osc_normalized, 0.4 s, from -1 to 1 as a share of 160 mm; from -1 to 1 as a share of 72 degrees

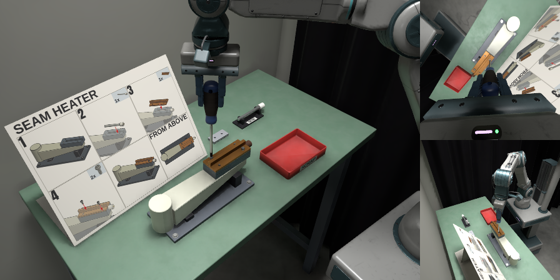R 473 341 277, 0 0 -100, 64 77 0, 31. Camera -62 712 730, 62 -43 -66, -57 -82 -1

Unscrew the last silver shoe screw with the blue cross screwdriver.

[-0.007, 0.009, 0.000, 0.001, -0.001, -0.714, 0.61]
